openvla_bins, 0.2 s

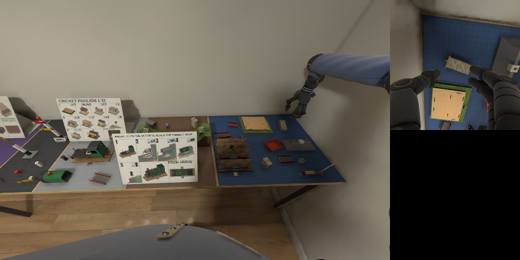R 700 -127 950, 0 67 74, 8 74 -67, 63, tips 0 -44 176, 15 42 178, -15 42 178. Base. Camera 748, -1 -68 -74

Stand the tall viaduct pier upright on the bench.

127 131 131 128 109 108 107 128 128 128 128 128 128 128 128 128 128 128 128
